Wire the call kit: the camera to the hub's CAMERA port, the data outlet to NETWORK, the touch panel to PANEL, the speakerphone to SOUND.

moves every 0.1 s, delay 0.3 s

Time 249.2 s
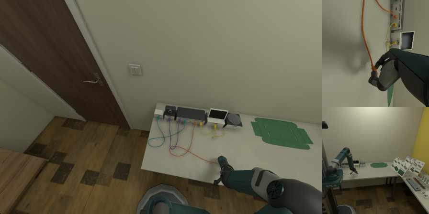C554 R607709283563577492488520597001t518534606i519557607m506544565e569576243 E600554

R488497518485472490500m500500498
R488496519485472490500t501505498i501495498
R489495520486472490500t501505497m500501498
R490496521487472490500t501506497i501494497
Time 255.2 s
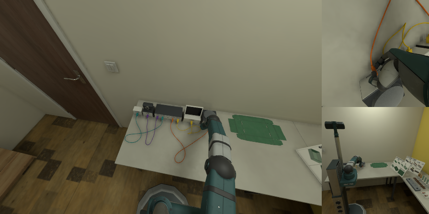C554 R598712355569565533430571508001t518534607i519556608m507544566e552618265 E600554

R501499504t500504498
Ri500496498m500500499
Rt500505498m500501498
Ri500495498m500500497
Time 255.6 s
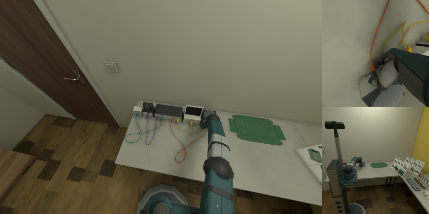C554 R598712356569565533430571508001t518534607i519556607m507544567e552621265 E600554

Rt500506497m500501497
Ri501494497
R500500502
R500500503
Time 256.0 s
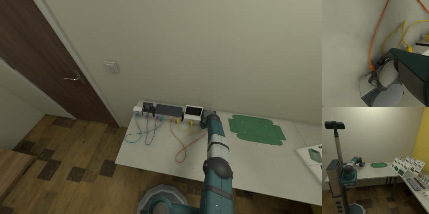C554 R598712357569565533430571508001t518534607i519556608m507545564e552622265 E600554

R500501504
R500501504
R500500504
R501500503500499500500
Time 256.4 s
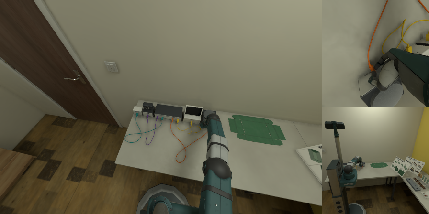C554 R598712358569565533430571508002t518534607i519556607m507545563e552624265 E600554

R501501502
hold
hold
hold
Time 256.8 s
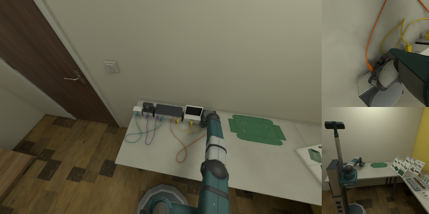C554 R599712359569564533430571508001t518534607i519555607m507545563e551630264 E600554

hold
hold
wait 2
R500501498
R500501495
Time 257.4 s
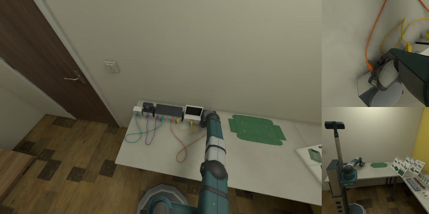C554 R599712359569564534430571508001t518534607i519555607m507545563e551631264 E600554

R499501495
Ri501496498
Rt501505497i501497498
Rt500502500i500499501
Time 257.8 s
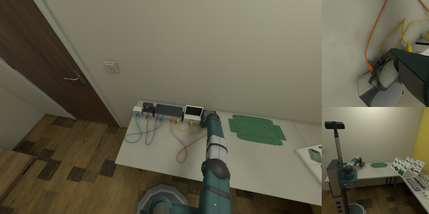C554 R599712358569564534430571508001t517534607i519555607m507545563e551627264 E600554

Rt500501502i500499502m500498511
Rt500502502
Rt500503501i500499501
Rt500502500i499500500
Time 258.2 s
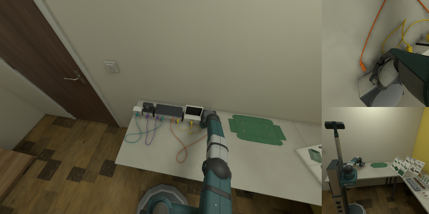C554 R598712358569564533430571508000t518539605i520552606m507545563e552625264 E600554

Rt500502499i500497499
Rt501504497i501495497m500500497
R500498498500501500500i501496498m500500498
R499491494500503501500t499495502i499506501
R498483489502508502500t497481504i497521503m500500502
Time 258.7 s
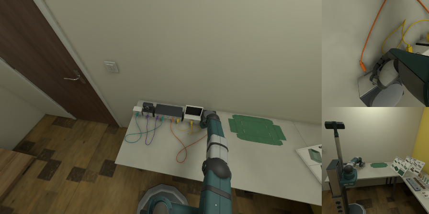C554 R598712358569564533430571508000t518540607i519551608m507543574e552625264 E600554

R499480484505514503500t497475503i496524503
R501484483508520505500t498480501i497522501
R504493487512524506500t500489500
R507502492514525506500t500496500
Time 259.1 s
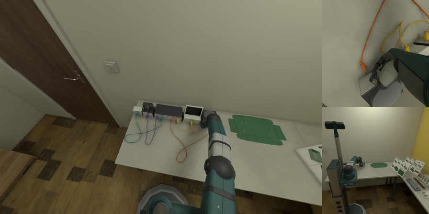C554 R598709355569565531429570512002t517534608i518558609m507543572e552615265 E600554

R507505495512521505500
R505504497509515504500
hold
R500500500502502501500
